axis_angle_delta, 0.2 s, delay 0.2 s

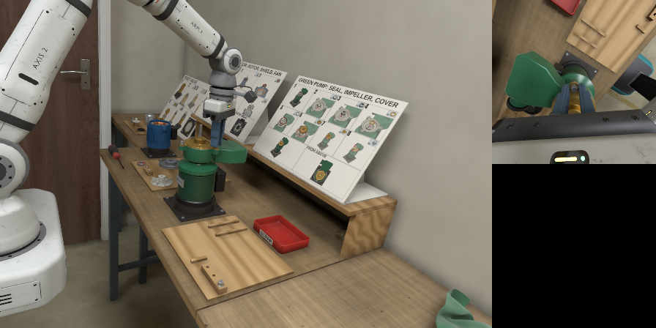R 572 102 1007, -1 -1 -100, -79 -61 1, 16. Camera 137 -709 1292, 52 78 -35, 85 -51 14

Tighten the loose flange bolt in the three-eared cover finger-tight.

position: 0.0 0.0 0.0; rotation: 0.00 0.00 1.00 19.0; gripper: 0.0
